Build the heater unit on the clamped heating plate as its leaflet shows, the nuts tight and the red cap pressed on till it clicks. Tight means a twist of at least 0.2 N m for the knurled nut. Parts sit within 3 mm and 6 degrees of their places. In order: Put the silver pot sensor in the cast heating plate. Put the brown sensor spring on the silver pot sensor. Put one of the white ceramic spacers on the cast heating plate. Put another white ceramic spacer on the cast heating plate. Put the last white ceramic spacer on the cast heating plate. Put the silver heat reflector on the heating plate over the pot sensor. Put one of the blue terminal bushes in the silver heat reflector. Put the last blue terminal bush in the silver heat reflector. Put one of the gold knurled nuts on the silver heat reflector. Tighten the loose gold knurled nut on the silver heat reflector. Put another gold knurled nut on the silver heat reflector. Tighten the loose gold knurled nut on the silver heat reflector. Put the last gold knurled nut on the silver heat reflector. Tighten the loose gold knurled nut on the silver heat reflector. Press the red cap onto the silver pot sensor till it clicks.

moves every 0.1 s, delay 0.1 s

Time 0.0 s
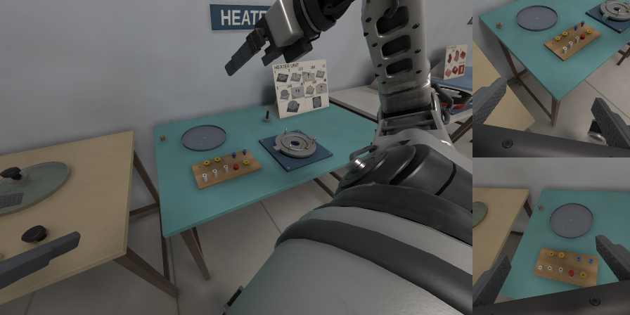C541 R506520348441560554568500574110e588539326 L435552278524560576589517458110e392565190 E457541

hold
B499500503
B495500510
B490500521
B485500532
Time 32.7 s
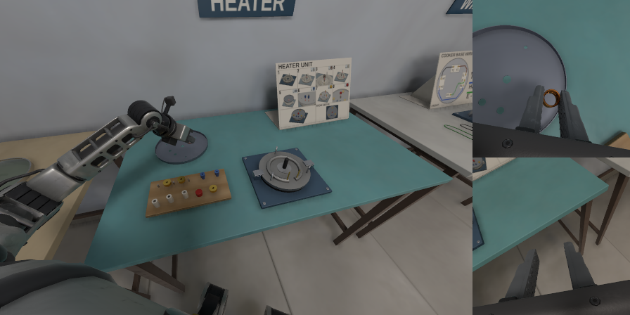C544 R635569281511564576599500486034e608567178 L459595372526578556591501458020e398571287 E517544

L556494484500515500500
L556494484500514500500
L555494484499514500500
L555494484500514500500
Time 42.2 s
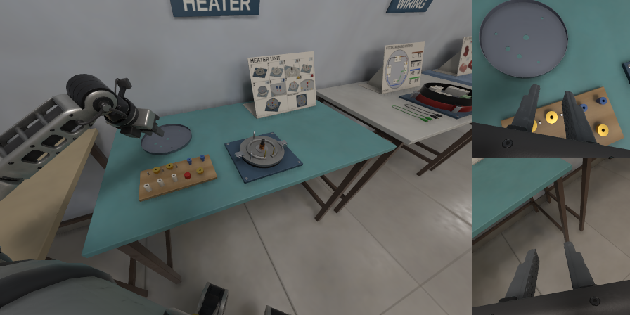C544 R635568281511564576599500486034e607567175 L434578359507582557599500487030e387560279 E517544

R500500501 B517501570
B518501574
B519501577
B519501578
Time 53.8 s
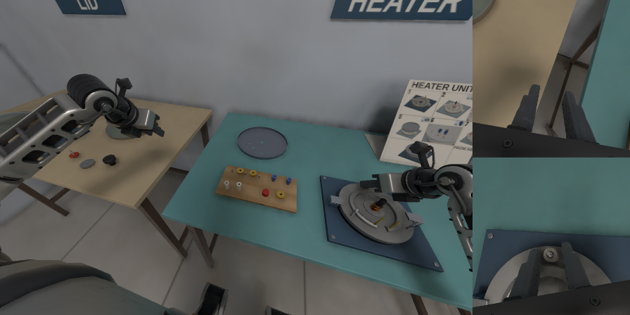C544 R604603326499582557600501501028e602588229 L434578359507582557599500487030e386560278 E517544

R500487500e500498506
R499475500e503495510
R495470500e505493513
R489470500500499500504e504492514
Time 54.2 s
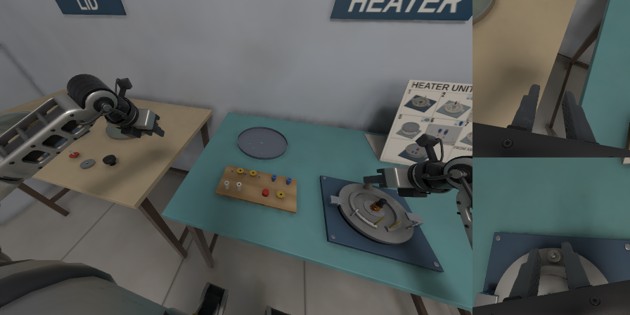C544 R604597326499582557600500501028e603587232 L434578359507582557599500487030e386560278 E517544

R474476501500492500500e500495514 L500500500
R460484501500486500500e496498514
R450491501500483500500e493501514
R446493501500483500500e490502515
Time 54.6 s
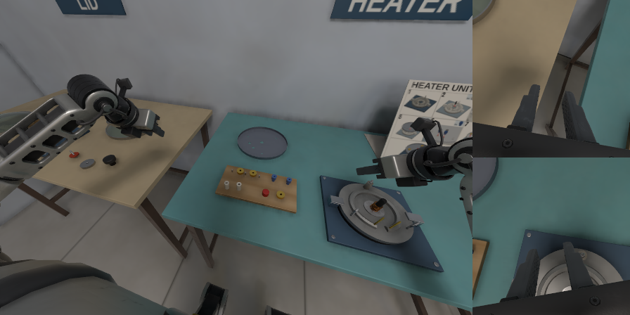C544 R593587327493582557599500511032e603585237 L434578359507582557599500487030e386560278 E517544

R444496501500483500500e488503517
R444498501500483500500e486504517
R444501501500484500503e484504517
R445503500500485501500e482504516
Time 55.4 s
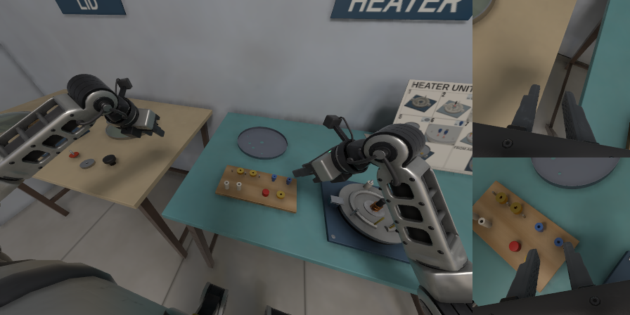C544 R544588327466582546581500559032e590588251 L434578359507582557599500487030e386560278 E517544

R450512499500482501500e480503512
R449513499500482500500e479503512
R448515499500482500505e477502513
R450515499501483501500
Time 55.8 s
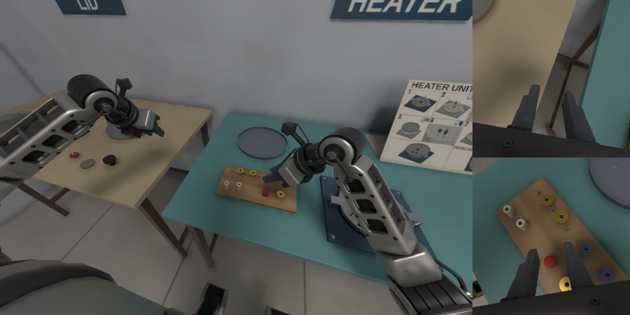C544 R521593326455582535561500579032e581589257 L434578359507582557599500487030e386560278 E517544

R459512499500487501500
R471509499500491500497
R485505500500495500500
R495501500
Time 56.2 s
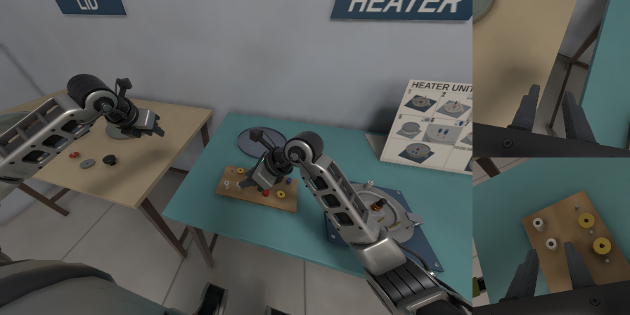C544 R505598326449582526546500589034e573589262 L434578359507582557599500487030e386560278 E517544

hold
hold
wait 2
R498508502501500500500
R496515504
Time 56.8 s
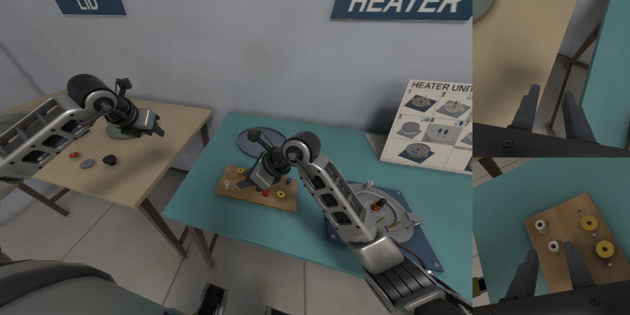C544 R505598326449582526546500589034e572589262 L434578359507582557599500487030e386560278 E517544

R495517504
R495514503
R496512502
R496510502
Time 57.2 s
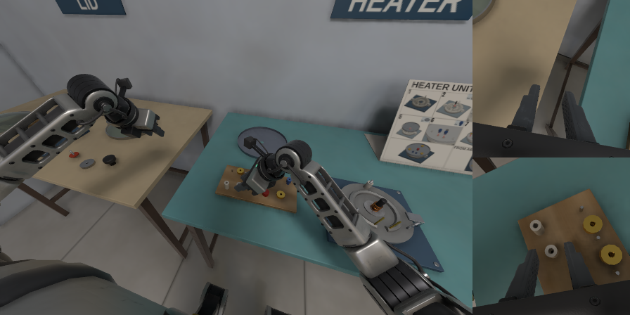C544 R503605328449582527546500589034e571590261 L434578359507582557599500487030e386560278 E517544

R497508501
R498505501
hold
hold
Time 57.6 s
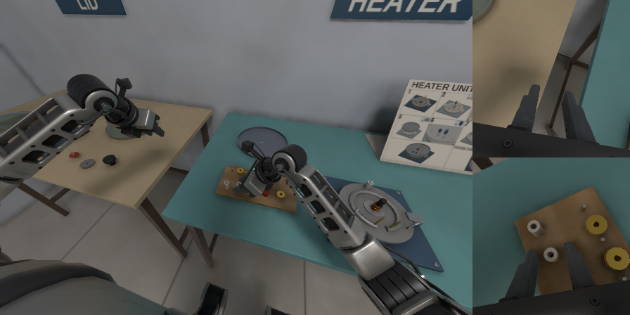C544 R502608328449582527546500589034e570591260 L434578359507582557599500487030e386560278 E517544

R500500500500499500476
Re497502498
hold
hold
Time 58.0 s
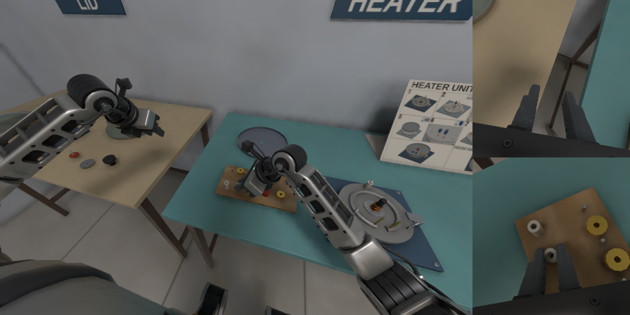C544 R502608328448582526545500589014e570591260 L434578359507582557599500487030e386560278 E517544

hold
R500500500500501500495
hold
hold
R501487499
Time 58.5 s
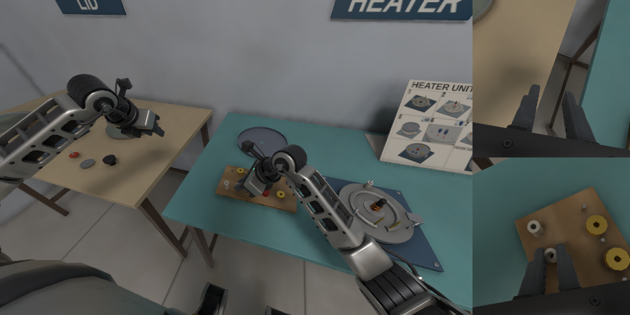C544 R502608328449582527546500589014e569591260 L434578359507582557599500487030e386560278 E517544

R504474499
R515472495500502500500
R529478491500505500500
R541485487500508500500
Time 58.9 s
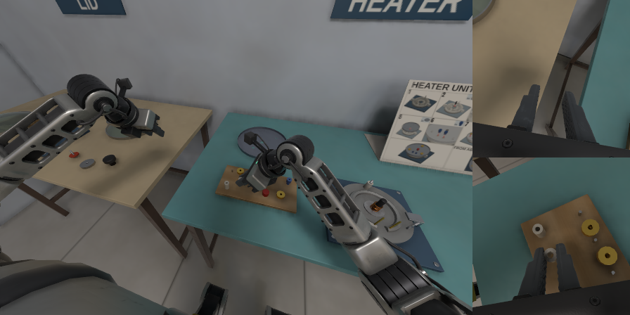C544 R505600327449581528547499588014e572589261 L434578359507582557599500487030e386560278 E517544

R548489485499509500500e528505477
R552491484499510500500e529505473
R553492483500510500500e530502472
R553492483500510500500e530500471
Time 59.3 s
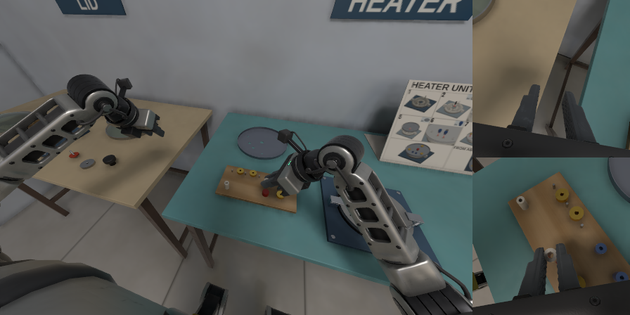C544 R524594321453581534558500581014e583590253 L434578359507582557599500487030e386560278 E517544

R552491483500510500500e528497471
R552491484499510500500e527495470
R553492484499510500500e525493469
R553492483500510500500e524492468
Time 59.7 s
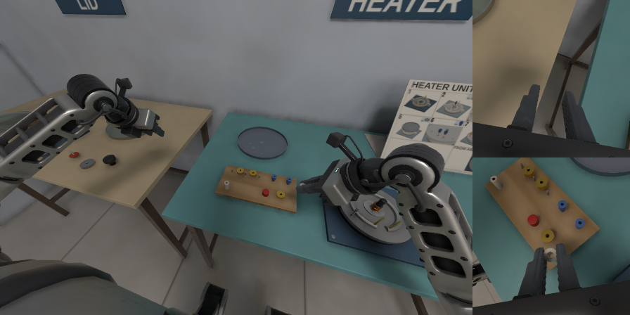C544 R544590315458581541569499573014e596589240 L434578359507582557599500487030e386560278 E517544

R552492483500510500500e522491467
R551492484500509500500e518490469
R548494485500509500500e514491471
R534505489499507500500e507496475
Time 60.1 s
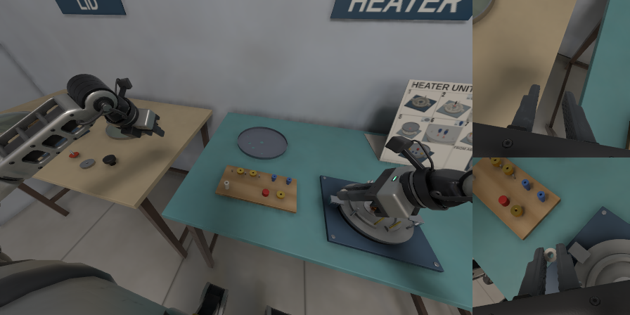C544 R570586307465581547580500560014e605586226 L434578359507582557599500487030e386560278 E517544

R519514494e500501481
R508512498500501499500
hold
hold
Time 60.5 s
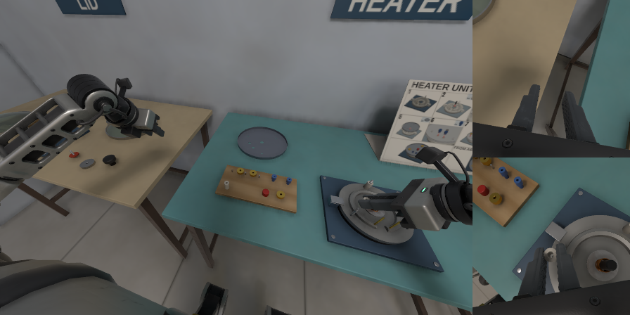C544 R580590303468581548583500555014e607585217 L434578359507582557599500487030e386560278 E517544

hold
R499502501
R498504501
R499506500
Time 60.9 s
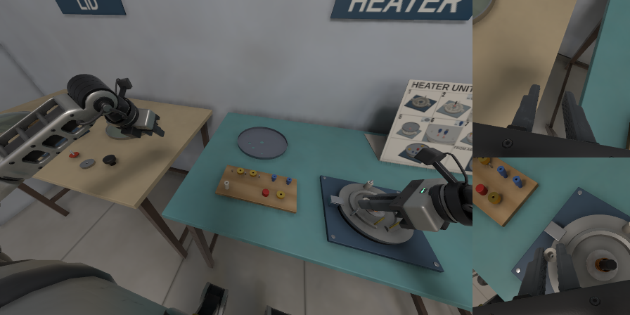C544 R580590303468581549583500555014e607585217 L434578359507582557599500487030e386560278 E517544

R500508499
R500510500
R500512500
R500514500
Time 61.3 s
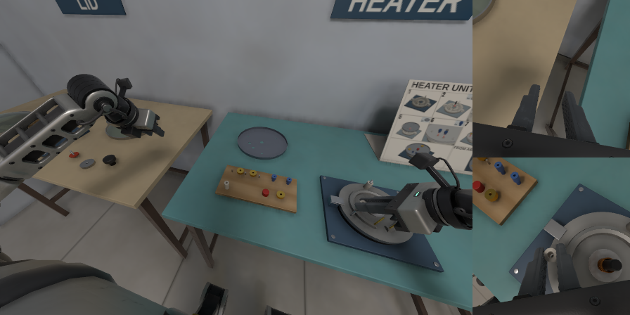C544 R580593303468581549583500555014e606586215 L434578359507582557599500487030e386560278 E517544

R499515500
R499514500
R499513500
R500510501
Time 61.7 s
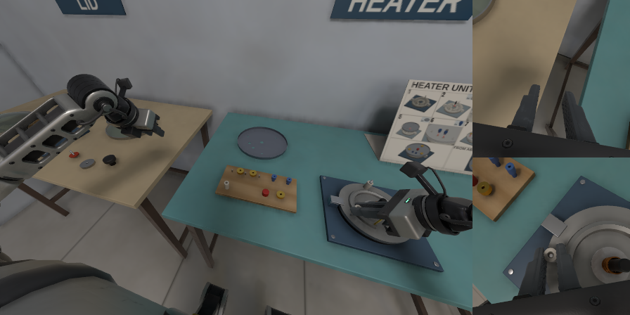C544 R580599303468581549583500555014e604587213 L434578359507582557599500487030e386560278 E517544

R500506501
hold
R499501500
hold
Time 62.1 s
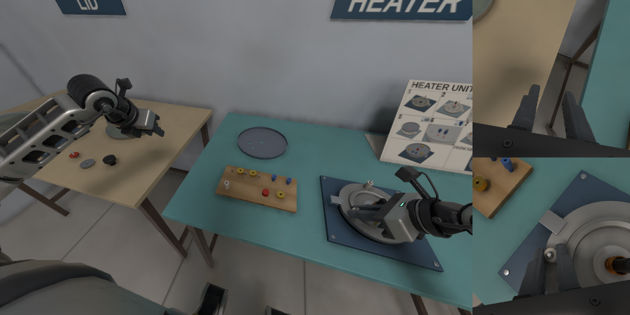C544 R580602303468581549583500555014e603588211 L434578359507582557599500487030e386560278 E517544

hold
R500500501500500500514
hold
hold
hold
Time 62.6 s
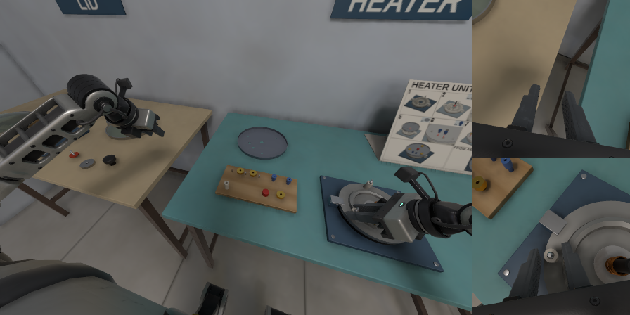C544 R580602303468581549583500555028e603588211 L434578359507582557599500487030e386560278 E517544

R500498500
R499486500
R495475501
R482475505500497500500e502499523
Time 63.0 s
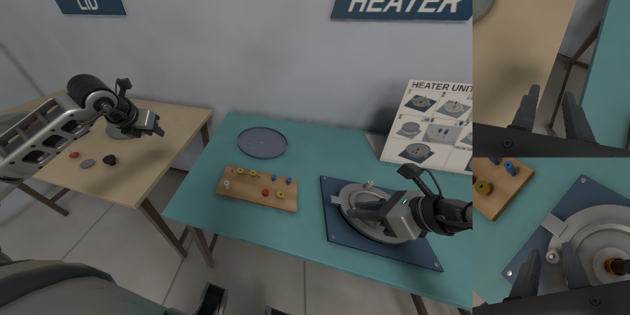C544 R579598303468581549583499555028e604587212 L434578359507582557599500487030e386560278 E517544

R467481510500493501504e496503532
R455486514500491501500e491504538
R449489516500490500500e487504542
R446492516500490500500e482504543
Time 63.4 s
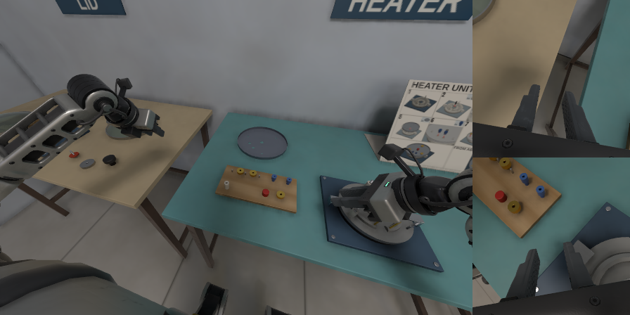C544 R564591308463581545577500563032e603588225 L434578359507582557599500487030e386560278 E517544

R446494516500490500500e479504541
R447497516500490500500e476503538
R447500516500490501500e473503535
R446504516501490501500e472502531
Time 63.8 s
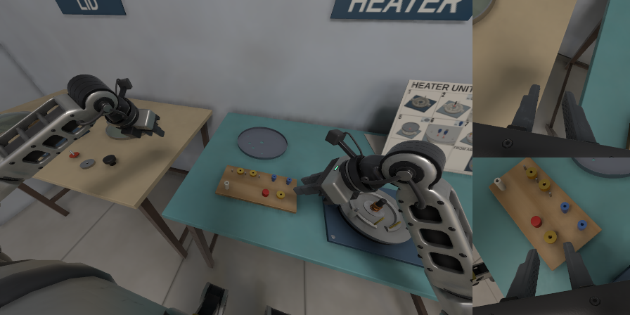C544 R540589315457582539567500574032e594589243 L434578359507582557599500487030e386560278 E517544

R446506516501489500500e471500528
R447508515500488500500e470498526
R448510515500489501504e470498523
R449512515501490501500e470498521
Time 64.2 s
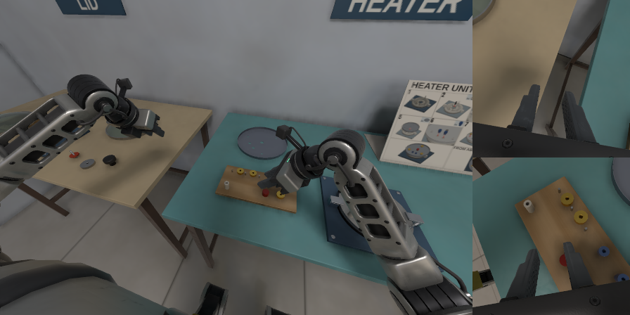C544 R517592322451581531553500584033e581589256 L434578359507582557599500487030e386560278 E517544

R451513515501490501497e470496519
R459511512500491501500e474495515
R470509509500494501500
R484505505
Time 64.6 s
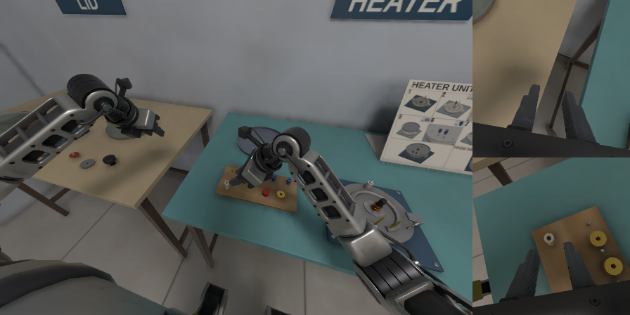C544 R499596327447581524542500591033e568587265 L434578359507582557599500487030e386560278 E517544

R495502502501499500500
hold
hold
hold
hold
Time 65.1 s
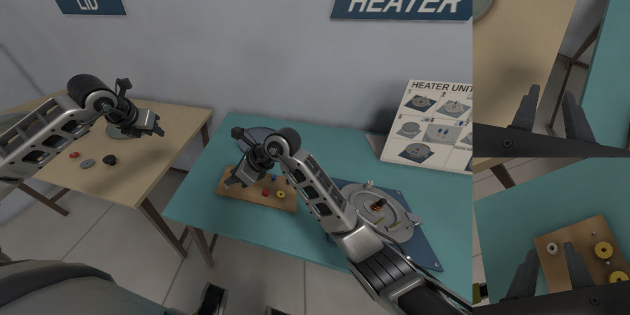C544 R495598328446581524540500592033e566587266 L434578359507582557599500487030e386560278 E517544

R498507500
R495515501499500500500
R494517502
R494515502
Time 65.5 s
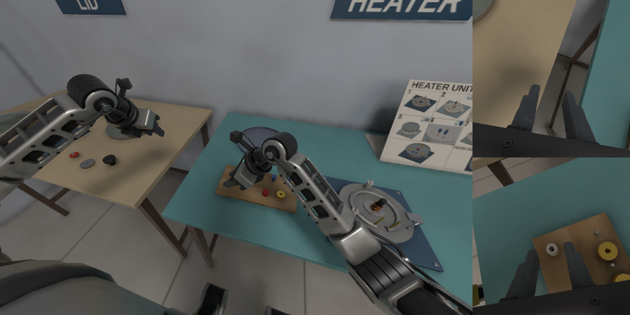C544 R494602328446581523540500592033e565587265 L434578359507582557599500487030e386560278 E517544

R496513501
R497510501
R498507501
R498505501
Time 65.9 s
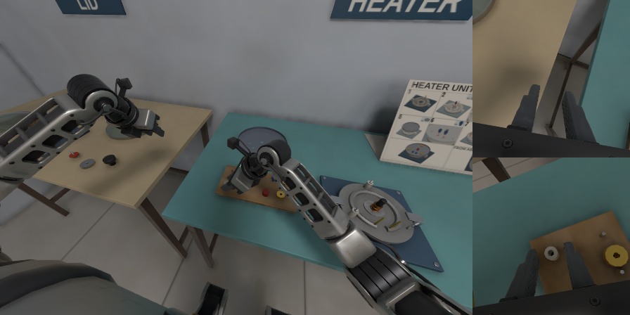C544 R492607329446581523540500592033e564588264 L434578359507582557599500487030e386560278 E517544

hold
R500501500
R500500500500500500477
hold
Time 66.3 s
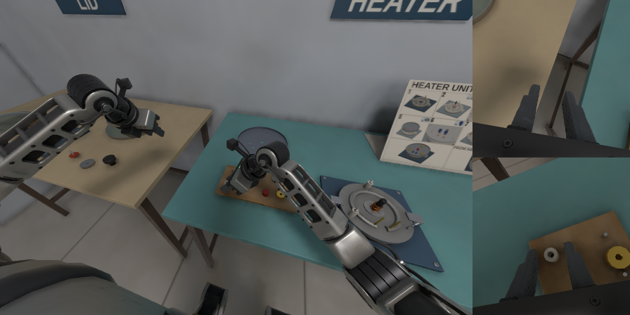C544 R492608329446581523540500592033e564589264 L434578359507582557599500487030e386560278 E517544

R500500500
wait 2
R500500500500501500494
R500500500500501500504
hold
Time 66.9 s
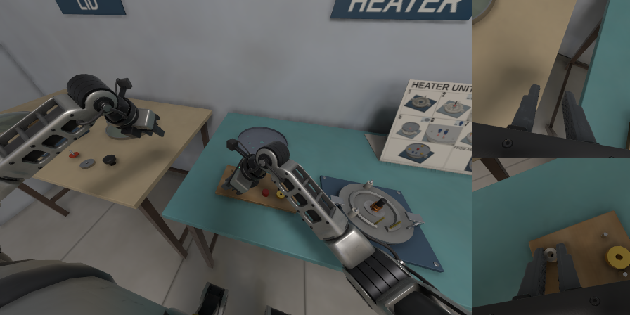C544 R492608329446581523540500592015e564589264 L434578359507582557599500487030e386560278 E517544

hold
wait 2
R501486500
R504473499e500495506
R516472495500504500500
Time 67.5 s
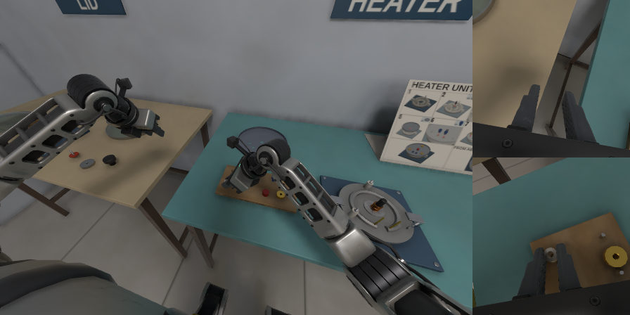C544 R492604329446581524540500591015e564588265 L434578359507582557599500487030e386560278 E517544

R531479491500509500500
R544485488500512500500
R551490486500514500500e529508478
R554492485499515500500e529508474
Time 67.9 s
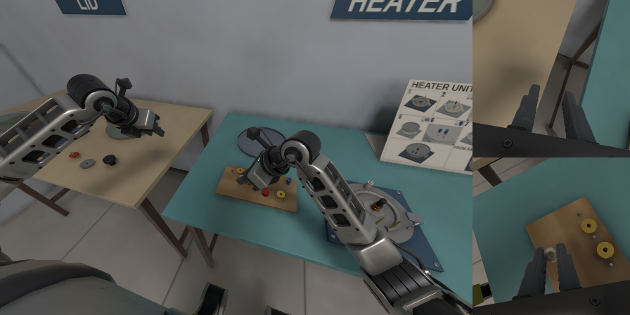C544 R507595325450581531553500585015e571589262 L434578359507582557599500487030e386560278 E517544

R554492484499515500500e529505473
R554492484500515500500e529503473
R555492484500515500500e528502472
R555492484499515500500e527499472
